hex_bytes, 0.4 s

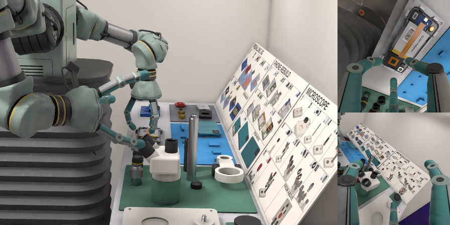R -72 284 1140, 80 7 59, 59 -3 -80, 142, tips 0 -82 147, 71 41 147, -71 41 147. L -58 484 1694, 0 100 0, 48 0 88, 59, tips 0 38 147, 32 -18 147, -32 -19 147. Base. Camera 1313, 1 25 97, 100 -3 0

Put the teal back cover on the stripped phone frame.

8008008008008008000008008008008008008008008008007C48718007FF8058E477F80089A80188C7B28017707AF801800800800
